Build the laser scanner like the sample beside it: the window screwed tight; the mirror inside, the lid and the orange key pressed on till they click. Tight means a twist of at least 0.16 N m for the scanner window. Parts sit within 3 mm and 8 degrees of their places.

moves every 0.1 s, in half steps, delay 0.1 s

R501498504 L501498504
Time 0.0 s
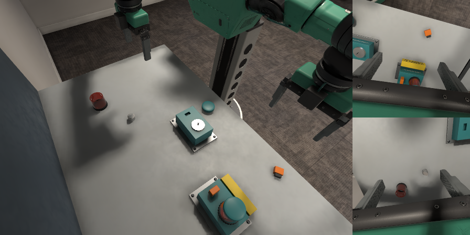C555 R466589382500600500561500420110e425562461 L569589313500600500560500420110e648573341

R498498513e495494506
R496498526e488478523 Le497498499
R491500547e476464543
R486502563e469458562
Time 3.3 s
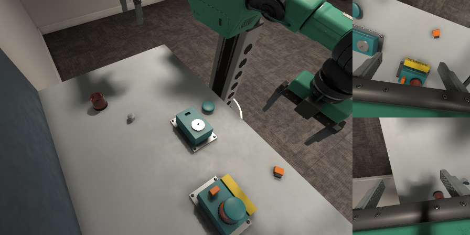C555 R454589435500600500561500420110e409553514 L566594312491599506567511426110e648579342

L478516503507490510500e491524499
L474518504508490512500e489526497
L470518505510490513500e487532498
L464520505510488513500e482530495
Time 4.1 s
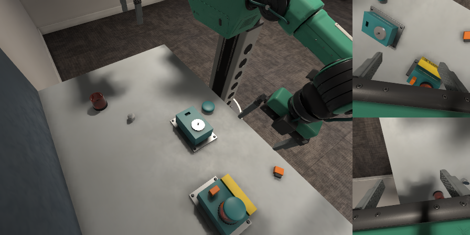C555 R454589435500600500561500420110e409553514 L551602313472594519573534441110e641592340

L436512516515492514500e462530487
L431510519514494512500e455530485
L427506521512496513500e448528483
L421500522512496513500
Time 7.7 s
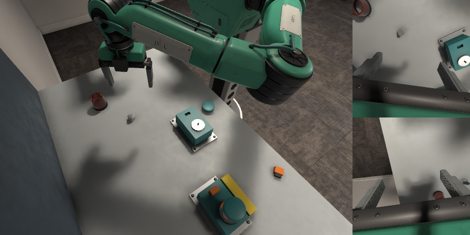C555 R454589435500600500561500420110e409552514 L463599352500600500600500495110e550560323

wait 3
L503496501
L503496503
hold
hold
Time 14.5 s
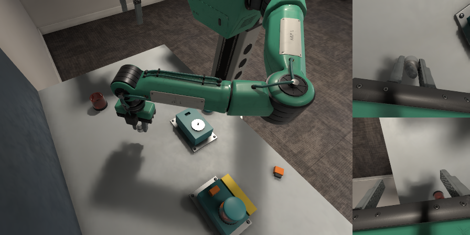C555 R454589435500600500561500420110e409552514 L468634335500600500596500473027e561576320

L541478504500530500500
L540478507499532498500e529486493
L537478505499532498500e527484494
L537478505500530500500e530488495
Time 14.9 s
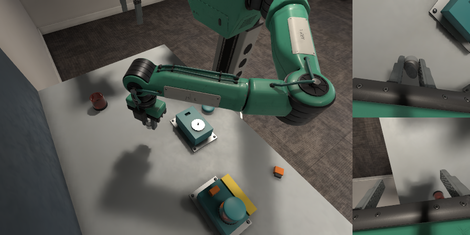C555 R454589435500600500561500420110e409552514 L477630335500600500587500451027e569573319

L537478505500530500500e530488495
L539476505500530500500
L541478504500530500500
L541480504500530500500
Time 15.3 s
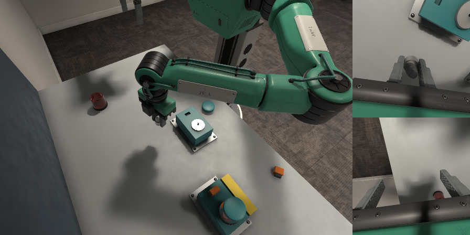C555 R454589435500600500561500420110e409553514 L485626336500600500573500432027e577570317

L541484504499530498500
L541486504499530498500
L539492505500530500500
L535496506502530499500
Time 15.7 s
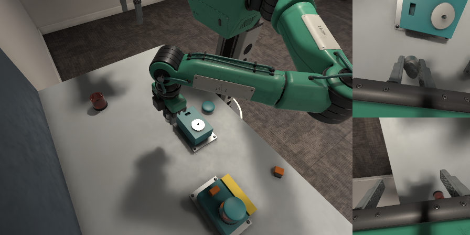C555 R454589435500600500561500420110e409553514 L494622337500600500556500417027e585569317

L535498506502530499500
L535498506500532500500
L535496506500530500500
L535496506499530498500
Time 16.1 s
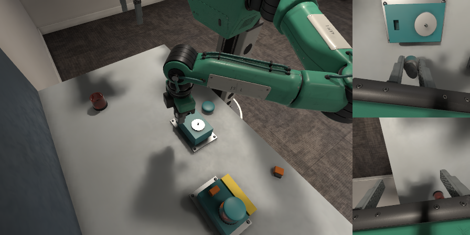C555 R454589435500600500561500420110e409553514 L501622337500600500534500406027e593569317

L533496506499530498500
L533496506500530500500
L535498506500530500500
L537500503500530500500
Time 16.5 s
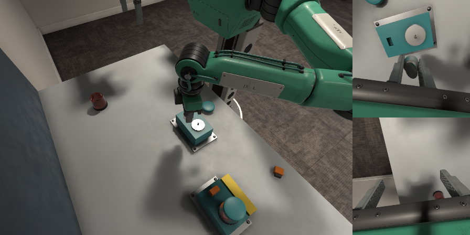C555 R454589435500600500561500420110e409553514 L509622338500600500512500401027e600568318

L533498504500526500500e531494505
L526496504500522500500e526492504
L521496502500518500500e516492503
L516498503500512500500e511498503
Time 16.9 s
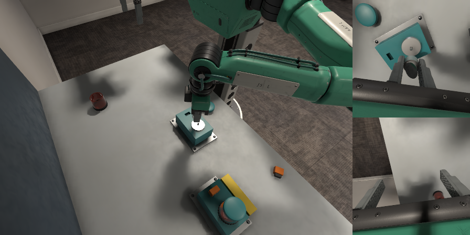C555 R454589435500600500561500420110e409552514 L516622339500600500492500400027e607567320

L509496501500506500500
hold
hold
hold
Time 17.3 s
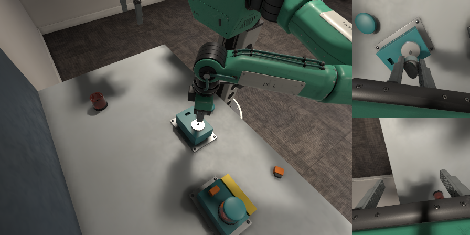C555 R454589435500600500561500420110e409553514 L518621339500600500486500401027e609567320

L501498504
hold
L501502502498502501500
L501508502498504501500
L501514504500508500500
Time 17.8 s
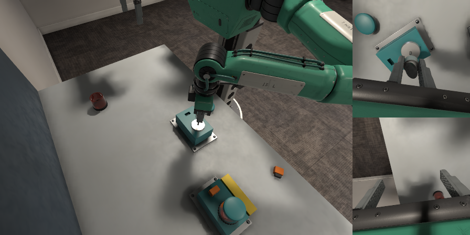C555 R454589435500600500561500420110e409553514 L518622339500600500485500401027e609567320

L503522503500512500500
L504526505500514500500
L504522505500514500500
L502516506500510500500
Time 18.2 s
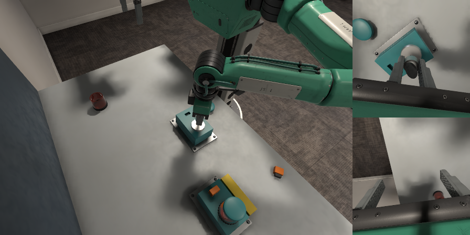C555 R454589435500600500561500420110e409553514 L518627339500600500476500403027e610568320

L501514504500508500500
L501508504
hold
hold
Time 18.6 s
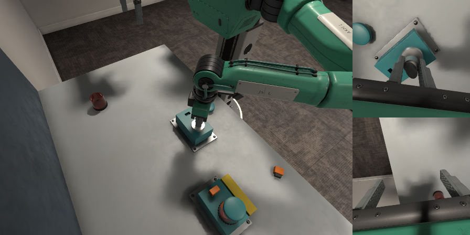C555 R454589435500600500561500420110e409553514 L519630339500600500471500404027e609569320

hold
hold
hold
L499498503
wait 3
L500496500
hold
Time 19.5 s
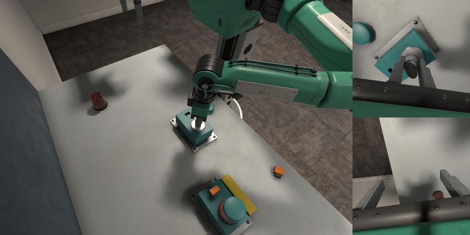C555 R454589435500600500561500420110e409553514 L518630339500600500472500404027e609569320

L498496501
hold
L501498502
hold
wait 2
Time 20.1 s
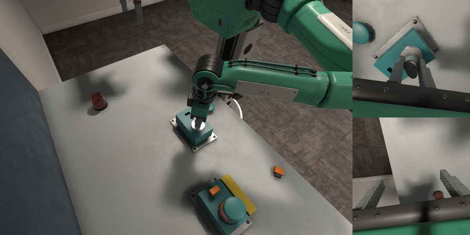C555 R454589435500600500561500420110e409553514 L518630339500600500472500404027e609569320

L501500502
L501502502
L501502502
L501502502
L501504502
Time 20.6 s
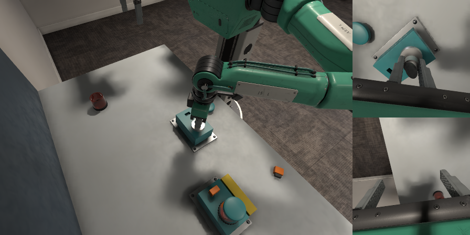C555 R454589435500600500561500420110e409553514 L518631339500600500472500404027e609569320

hold
L501502504
L501504504
L501504502
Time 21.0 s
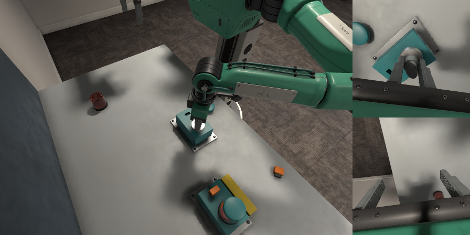C555 R454589435500600500561500420110e409553514 L518632339500600500472500404027e609570320

L501504502
L501504502
L501504504
L501504504
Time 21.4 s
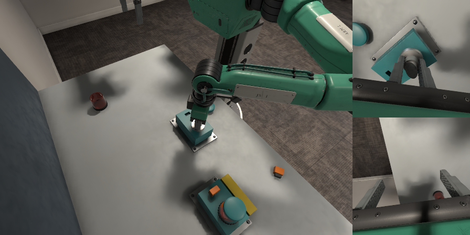C555 R454589435500600500561500420110e409553514 L518633339500600500472500404027e609570320

L499502503
L499500503
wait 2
L501502502
L501506502
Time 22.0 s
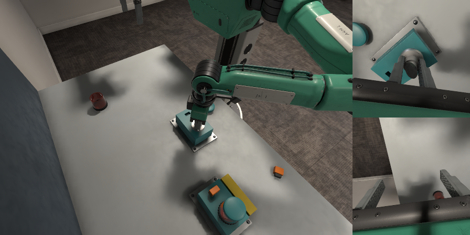C555 R454589435500600500561500420110e409553514 L518634339500600500472500404027e609571320

L501506502
L501508502
L501510502
L501512502
hold
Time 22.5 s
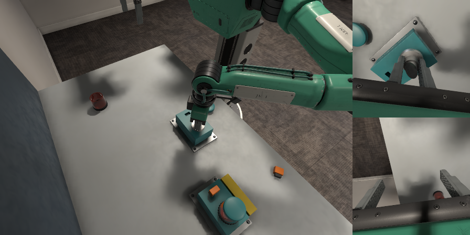C555 R454589435500600500561500420110e409553514 L518634339500600500471500404027e609571320

L501512502
L501512502
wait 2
L501508502
L499504503
L499500503
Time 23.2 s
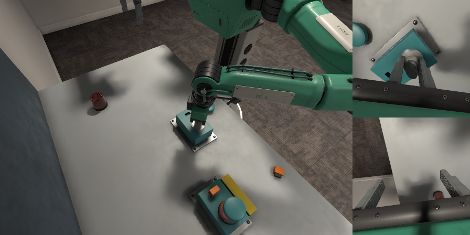C555 R454589435500600500561500420110e409553514 L518635339500600500471500404027e609571320

L499496503
L499494503
L499492503
hold
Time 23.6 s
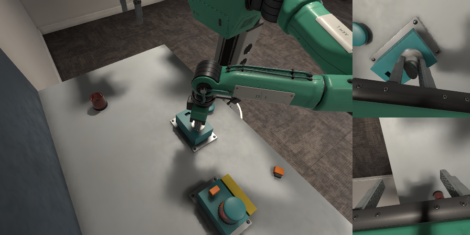C555 R454589435500600500561500420110e409553514 L518634339500600500472500404027e609571320

L501494502
hold
hold
L499500503500500500507
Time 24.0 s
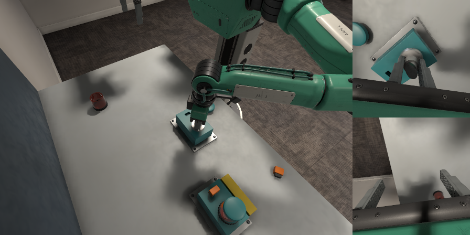C555 R454589435500600500561500420110e409553514 L518634339500600500472500404027e609571320

L499502503500500500514
L498502501500500500511
L501500502
L501496504498494501500
